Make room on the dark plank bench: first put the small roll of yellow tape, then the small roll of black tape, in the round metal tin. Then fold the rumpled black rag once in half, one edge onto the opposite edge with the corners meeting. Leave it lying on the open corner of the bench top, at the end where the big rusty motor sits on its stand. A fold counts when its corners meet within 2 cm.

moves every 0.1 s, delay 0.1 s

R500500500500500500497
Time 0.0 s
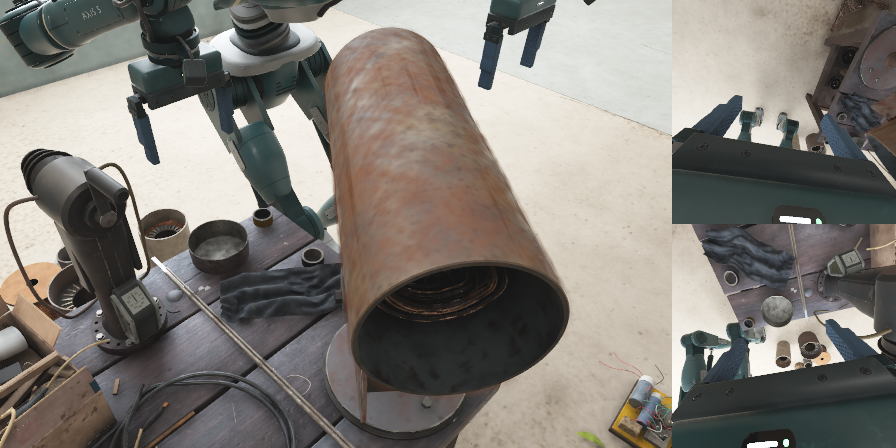C541 R448600408502600500428501431110e388573443 L567587444500600500428500431110e571562513

R501504503500501500500
R503510507500503500495e496501504
R505517512500505500500e494499506
R507521514500505500495e494499506
R508524516500506500500e496504506
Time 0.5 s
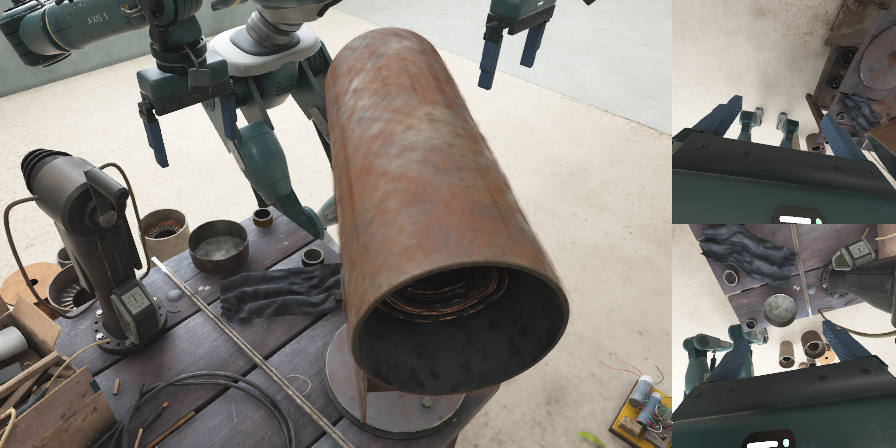C541 R449605411502600499424501435098e386573444 L567587444500600500428500431110e571562513

R508527518500507500493e496509507
R508529520500508500500
R508530522500508500494
R509530523500508499500
R509532524500508499494
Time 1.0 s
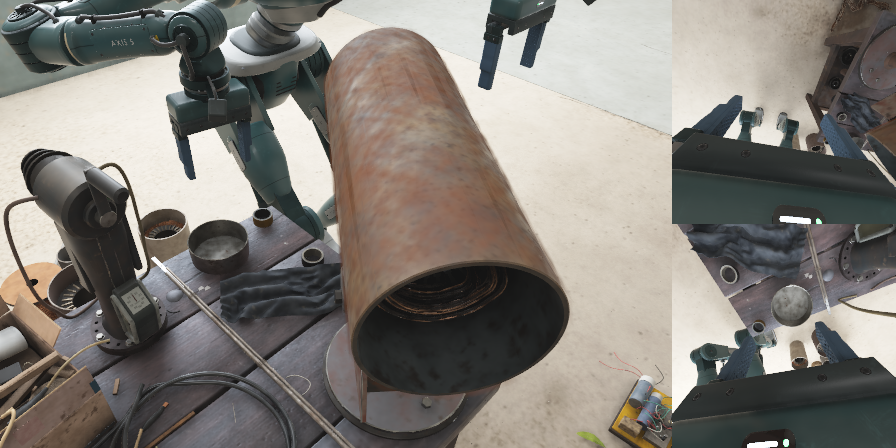C541 R454621423501600499416501446084e384578448 L567587444500600500428500431110e571562513

R509533524500508500500
R510532523500508500494
R510531522500508500500
R508529520500507499496
R507526518500507499500
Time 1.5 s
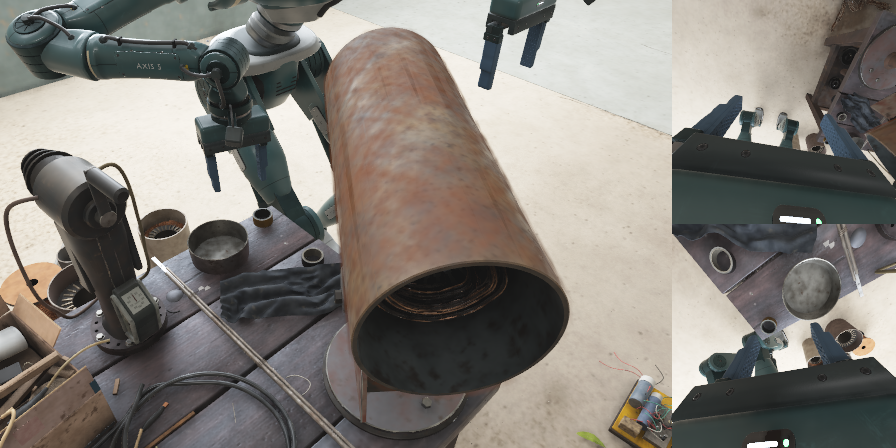C541 R458636433501600499409500458068e385580449 L567587444500600500428500431110e571562513

R506525517501506500496
R506523516501506500500
R505520514500505500500
R504513510500503499500
hold
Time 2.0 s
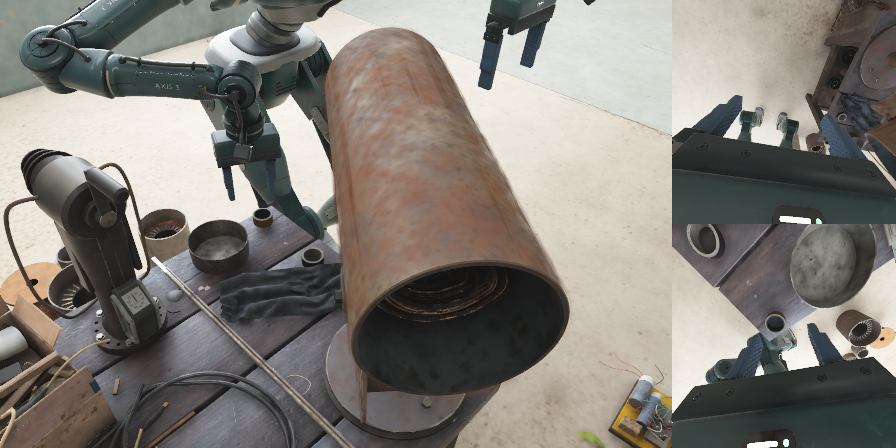C541 R461648441501600499405500468064e386587450 L567587444500600500428500431110e571562513

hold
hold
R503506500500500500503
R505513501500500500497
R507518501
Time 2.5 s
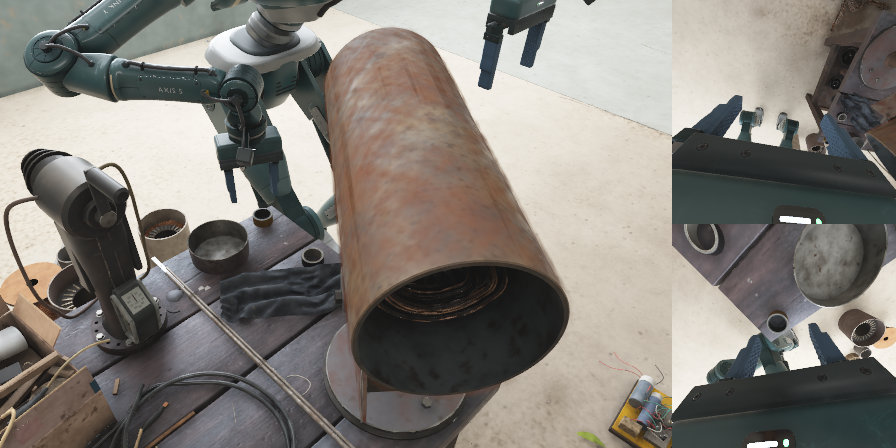C541 R462650442502600499405501468066e387589451 L567587444500600500428500431110e571562513

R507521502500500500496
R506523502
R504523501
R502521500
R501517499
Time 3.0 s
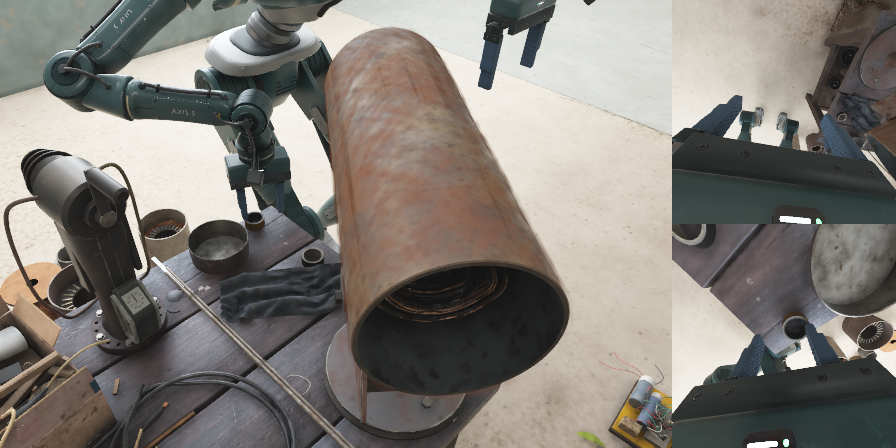C541 R465661443501600499405501468059e391598454 L567587445500600500428500431110e571562513

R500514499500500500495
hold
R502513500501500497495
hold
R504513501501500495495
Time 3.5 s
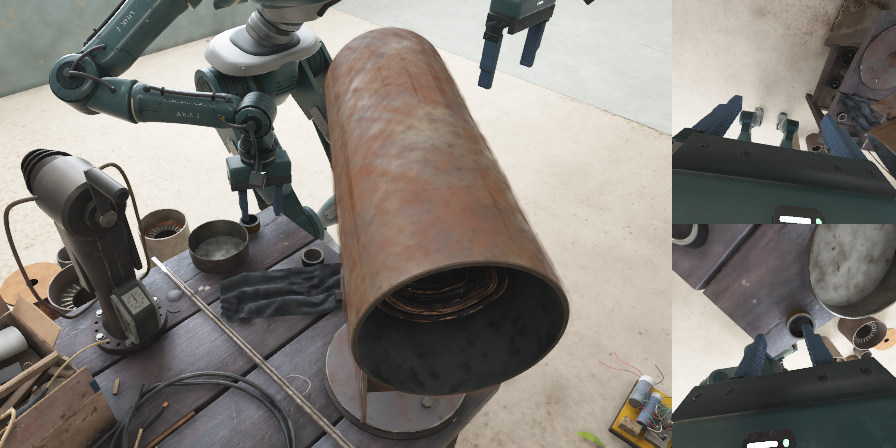C541 R464662442497600498405497468051e392599454 L567587445500600499428500431110e571562513

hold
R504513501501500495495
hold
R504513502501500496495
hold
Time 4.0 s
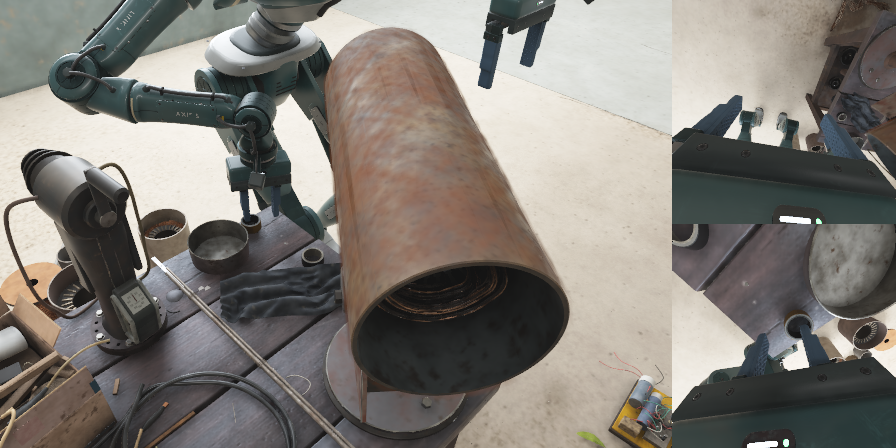C541 R464662442497600498405497468042e392599454 L567587445500600499428500431110e571562513

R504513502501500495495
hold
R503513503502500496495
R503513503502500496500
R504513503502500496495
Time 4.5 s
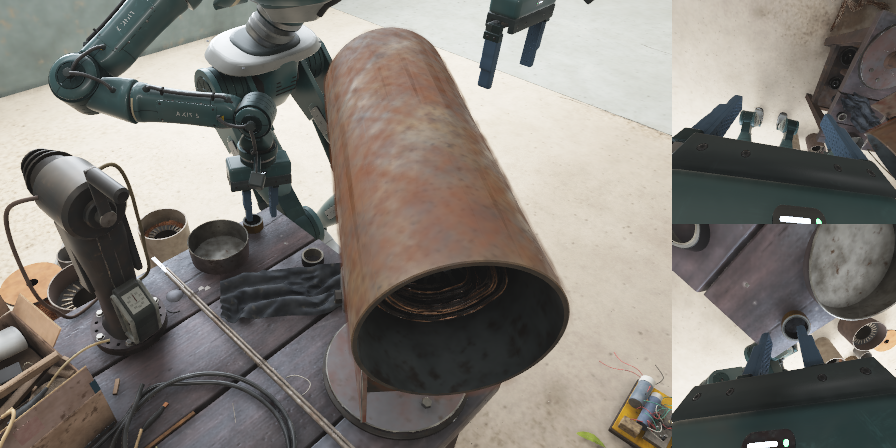C541 R464662442498600498405497468036e392599454 L567587445500600499428500431110e571562513

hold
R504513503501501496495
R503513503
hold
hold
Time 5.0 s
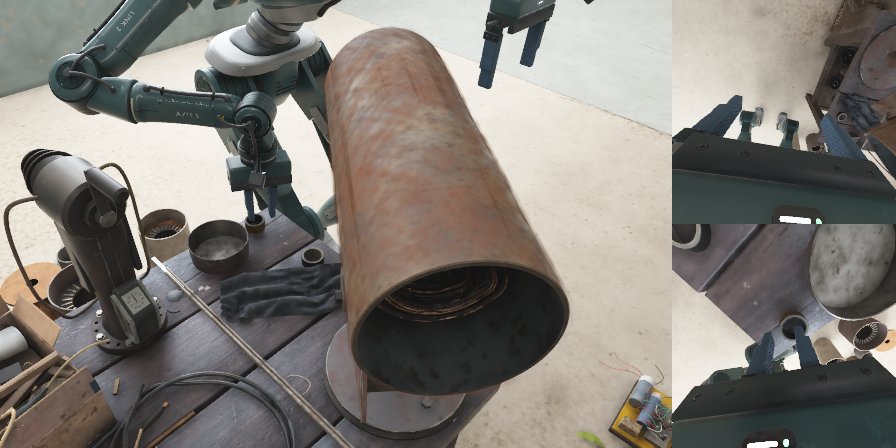C541 R464662442498600497405497468029e392599454 L567587445500600499428500431110e571562513

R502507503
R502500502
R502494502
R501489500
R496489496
